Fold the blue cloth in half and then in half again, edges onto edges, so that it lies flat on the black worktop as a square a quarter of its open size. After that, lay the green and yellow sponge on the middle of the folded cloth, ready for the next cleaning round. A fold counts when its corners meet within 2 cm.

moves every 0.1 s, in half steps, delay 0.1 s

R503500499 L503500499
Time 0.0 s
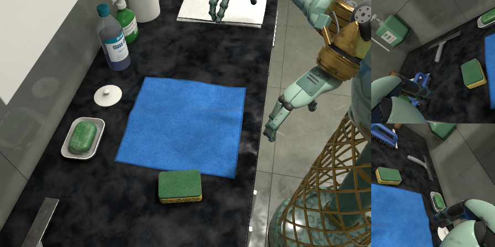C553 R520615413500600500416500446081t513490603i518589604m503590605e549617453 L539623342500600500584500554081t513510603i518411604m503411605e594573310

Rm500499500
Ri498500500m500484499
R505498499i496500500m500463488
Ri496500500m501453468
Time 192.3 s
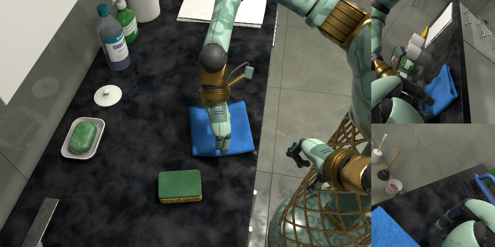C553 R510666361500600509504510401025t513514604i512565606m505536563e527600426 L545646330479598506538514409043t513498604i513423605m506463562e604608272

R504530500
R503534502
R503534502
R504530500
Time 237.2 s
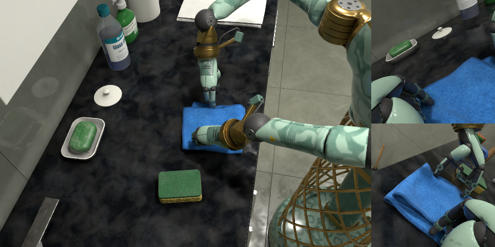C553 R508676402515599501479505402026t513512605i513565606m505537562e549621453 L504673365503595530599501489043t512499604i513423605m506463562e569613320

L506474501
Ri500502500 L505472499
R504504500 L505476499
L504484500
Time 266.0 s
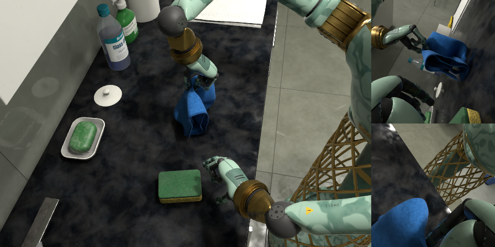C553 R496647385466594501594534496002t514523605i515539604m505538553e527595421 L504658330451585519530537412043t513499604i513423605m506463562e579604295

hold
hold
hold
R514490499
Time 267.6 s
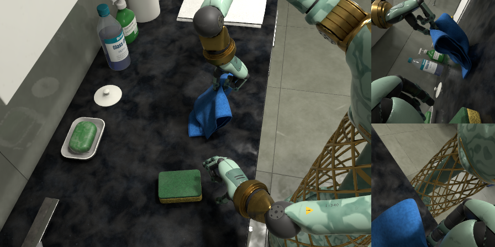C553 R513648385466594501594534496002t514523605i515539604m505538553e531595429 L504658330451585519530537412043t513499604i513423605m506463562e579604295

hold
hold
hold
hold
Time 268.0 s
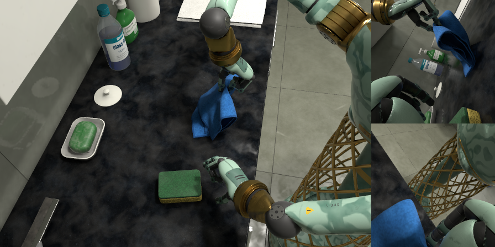C553 R515649385466594501594534496002t514523605i515539604m505538553e531596430 L504658330451585519530537412043t513499604i513423605m506463562e579604295

hold
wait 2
R496490500
R487484499
R484482500
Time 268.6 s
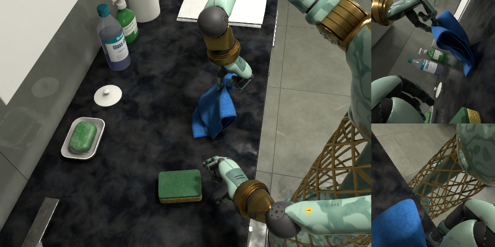C553 R514648385466594501594534496002t514523605i515539604m505538553e531595430 L504658330451585519530537412043t513499604i513423605m506463562e579604295

R483484502
R480486502
R478490501
R478494501
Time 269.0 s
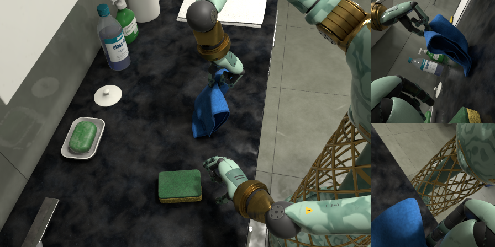C553 R509645385466594501594534496002t514523605i515539604m505538553e531594428 L504658330451585519530537412043t513499604i513423605m506463562e579604295

R478496501
R479498500
R481500501
R481502501
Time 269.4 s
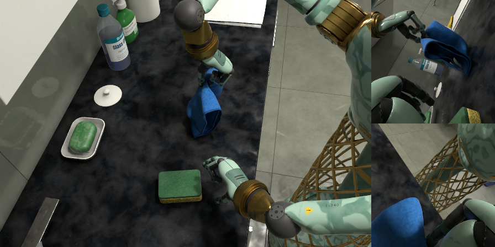C553 R503644385466594501594534496002t514523605i515539604m505538553e529594425 L504658330451585519530537412043t513499604i513423605m506463562e579604295

R483504502
R493502500
hold
hold
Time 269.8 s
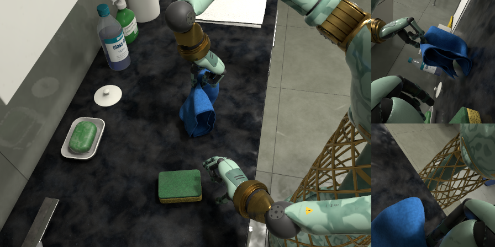C553 R500645385466594501594534496002t514523605i515539604m505538553e528594423 L504658330451585519530537412043t513499604i513423605m506463562e579604295

hold
hold
hold
hold
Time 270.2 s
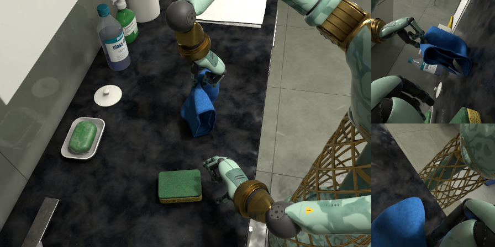C553 R500645385466594501594534496002t514523605i515539604m505538553e528594423 L504658330451585519530537412043t513499604i513423605m506463562e579604295

hold
hold
hold
hold
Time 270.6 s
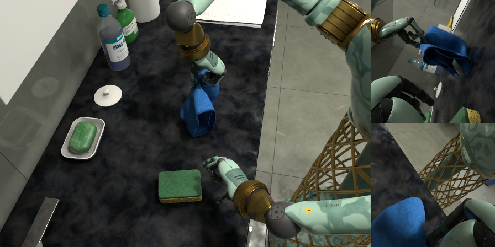C553 R500645385466594501594534496002t514523605i515539604m505538553e528594423 L504658330451585519530537412043t513499604i513423605m506463562e579604295

hold
hold
hold
hold
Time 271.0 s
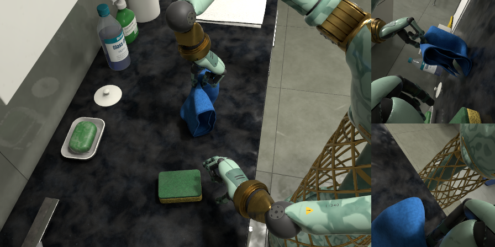C553 R500645385466594501594534496002t514523605i515539604m505538553e528594423 L504658330451585519530537412043t513499604i513423605m506463562e579604295

hold
hold
hold
hold
hold
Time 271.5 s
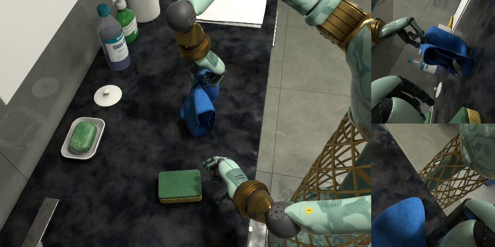C553 R500645385466594501594534496002t514523605i515539604m505538553e528594423 L504658330451585519530537412043t513499604i513423605m506463562e579604295

hold
R501504503
R499508506
R500510507
R501510505
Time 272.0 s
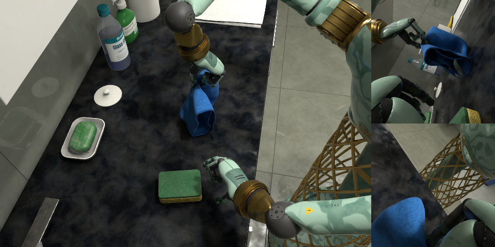C553 R499646386466594501594534496002t514523605i515539604m505538553e528594423 L504658330451585519530537412043t513499604i513423605m506463562e579604295

R502512504
R505512503
R509512501
R510512499
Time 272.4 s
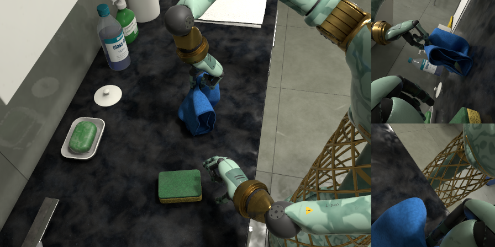C553 R499648387466594501594534496002t514523605i515539604m505538553e528595424 L504658330451585519530537412043t513499604i513423605m506463562e579604295

R514514499
R517514498
R519512499
R521512500
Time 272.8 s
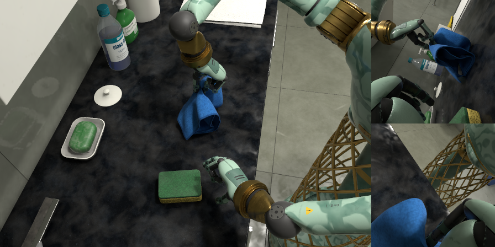C553 R501652387466594501594534496002t514523605i515539604m505538553e528596425 L504658330451585519530537412043t513499604i513423605m506463562e579604295

R522512499
R522510499
R514506499
hold
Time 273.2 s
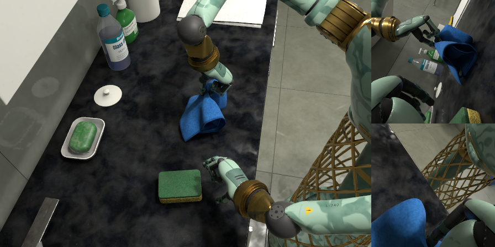C553 R504654386466594501594534496002t514523605i515539604m505538553e529597427 L504658330451585519530537412043t513499604i513423605m506463562e579604295

R504500500
hold
hold
hold
R516502500
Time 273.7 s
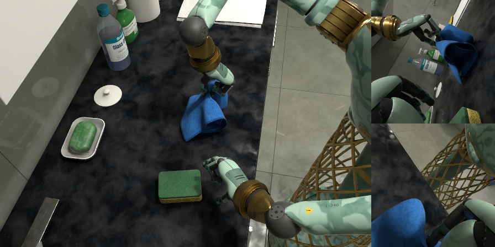C553 R505655386466594501594534496002t514523605i515539604m505538553e529597427 L504658330451585519530537412043t513499604i513423605m506463562e579604295

R526504499
R531504499
R529502498
R519502499
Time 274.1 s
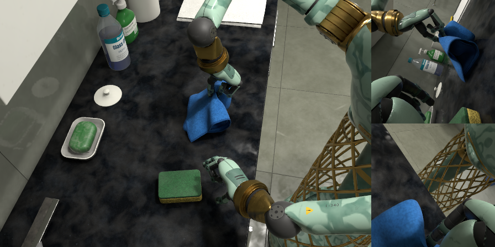C553 R509655386466594501594534496002t514523605i515539604m505538553e530598429 L504658330451585519530537412043t513499604i513423605m506463562e579604295

hold
hold
hold
hold
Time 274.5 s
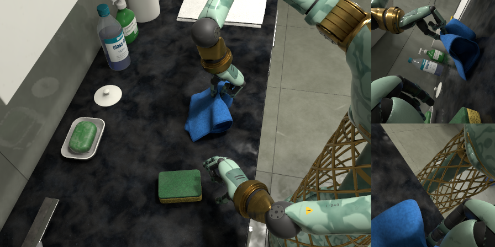C553 R511656386466594501594534496002t514523605i515539604m505538553e530598430 L504658330451585519530537412043t513499604i513423605m506463562e579604295

hold
R505490503
R506480506
R505478507
R505480507
